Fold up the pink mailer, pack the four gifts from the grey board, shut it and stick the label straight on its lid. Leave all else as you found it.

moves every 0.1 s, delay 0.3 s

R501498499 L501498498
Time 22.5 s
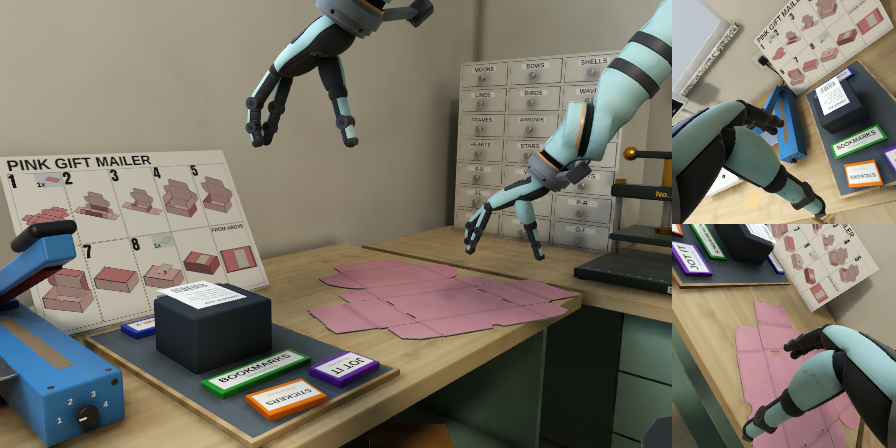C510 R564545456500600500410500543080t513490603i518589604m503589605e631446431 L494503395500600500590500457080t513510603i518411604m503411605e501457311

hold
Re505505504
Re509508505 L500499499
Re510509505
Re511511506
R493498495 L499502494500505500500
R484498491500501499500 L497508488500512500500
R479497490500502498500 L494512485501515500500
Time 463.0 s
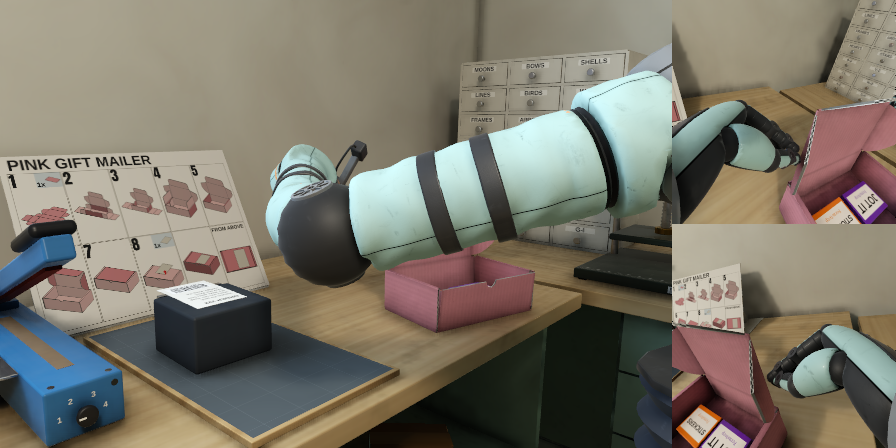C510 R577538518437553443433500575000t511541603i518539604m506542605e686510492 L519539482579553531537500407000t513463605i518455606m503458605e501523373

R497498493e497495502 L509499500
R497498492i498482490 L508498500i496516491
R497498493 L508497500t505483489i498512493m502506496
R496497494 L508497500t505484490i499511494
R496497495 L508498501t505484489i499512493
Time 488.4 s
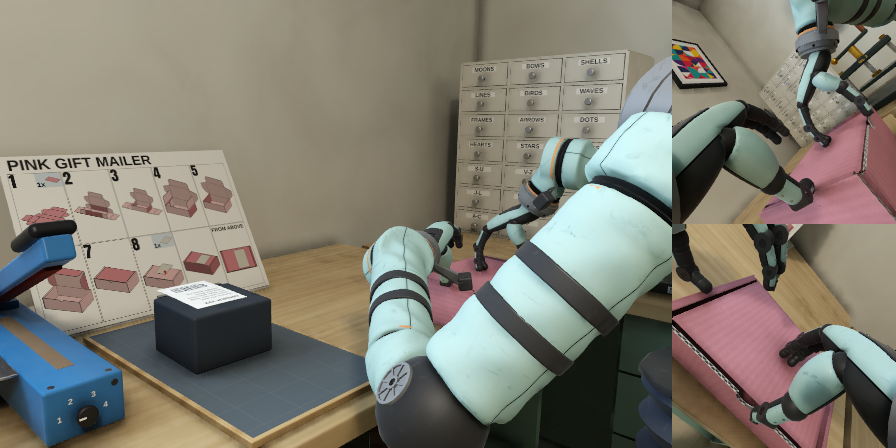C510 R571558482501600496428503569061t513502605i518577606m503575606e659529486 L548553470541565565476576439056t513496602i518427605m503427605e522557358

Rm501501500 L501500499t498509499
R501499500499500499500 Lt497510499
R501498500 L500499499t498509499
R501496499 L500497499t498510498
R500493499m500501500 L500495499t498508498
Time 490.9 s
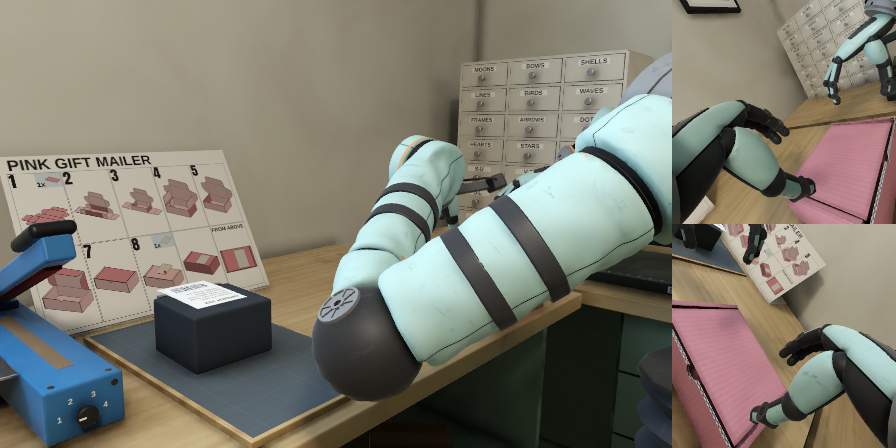C510 R581541489482598508411480541062t513502605i518577606m504576605e680526489 L546537463535582546508546412054t513494604i518427605m503427605e509542359

B529521529
B538528538
B544533543
B546535546
B546535546
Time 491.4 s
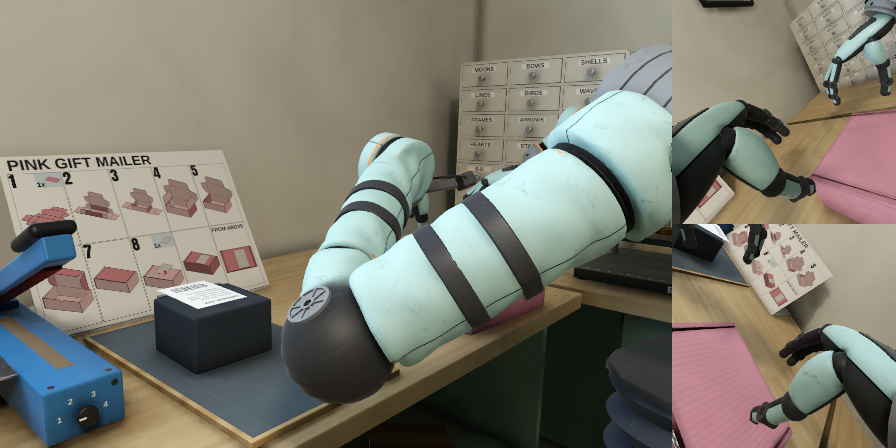C510 R558541490481598507408480534062t513502605i518577606m504576605e655526498 L525537462531582549515546413054t513494604i518427605m503427605e497542355

B543532543
B537527537
L503498499 B528521528
B518513518
hold
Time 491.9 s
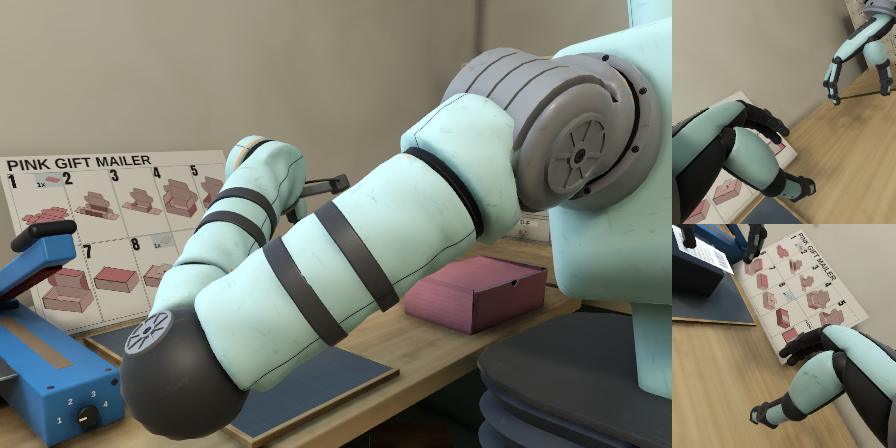C510 R510541487481598504404481518062t513502605i518577606m504576605e607526511 L482537453523582553530546416054t513494604i518427605m503427605e474542343

hold
hold
L500499500500499500500
hold
hold
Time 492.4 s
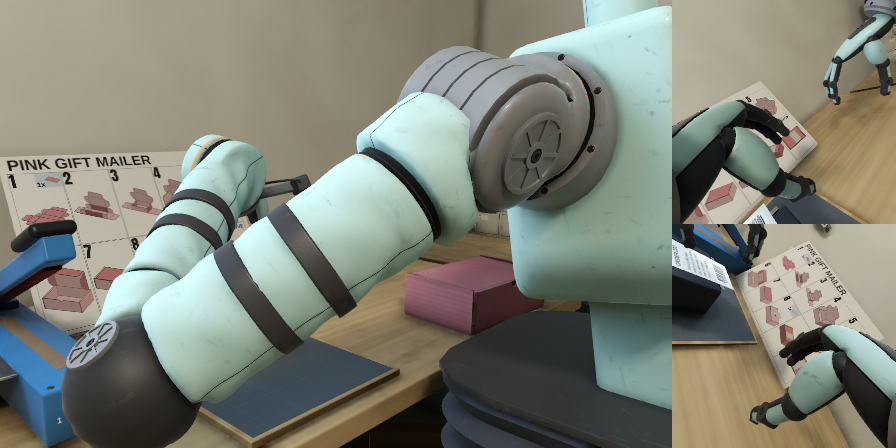C510 R504540485480598503403480515062t513502605i518577606m504576605e597526513 L477536451521582554532546417054t513494604i518427605m503427605e470543341

hold
hold
hold
hold
L500494492495502502500
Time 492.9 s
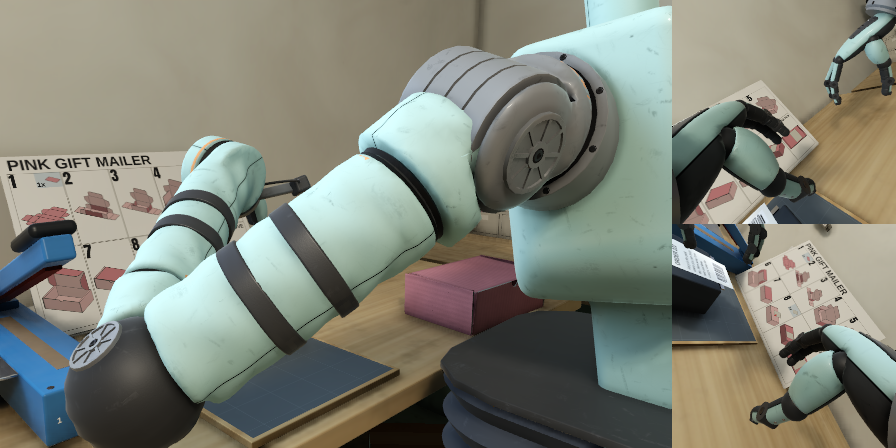C510 R502541486481598503403480515062t513502605i518577606m504576605e597526513 L476537451521582554533546418054t513494604i518427605m503427605e470543341

L499489484490504505500
L500488481488505505500
L501489480488505505500
L500489479489505505500
L499489480489505505500
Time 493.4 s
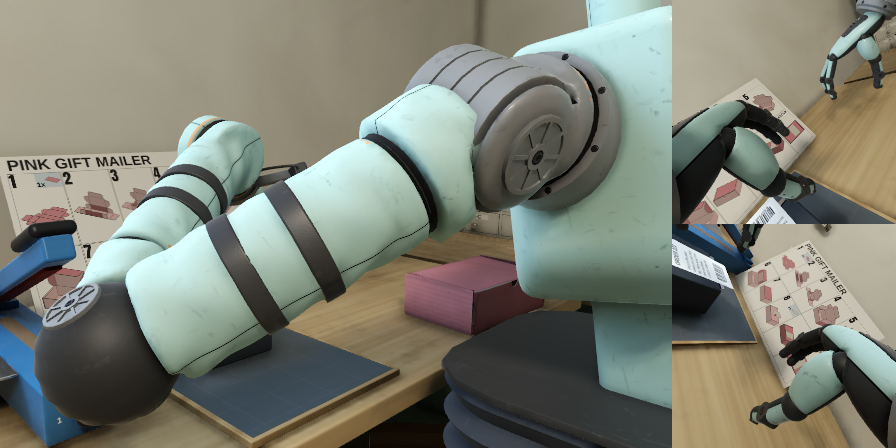C510 R502541486481598503403480515062t513502605i518577606m504576605e597526513 L475534445518589543526537411054t513494604i518427605m503427605e464532338

L500488480488505505500
L501488480488505505500
L501488480488505505500
L501489481489505505500
L501493488493503503500
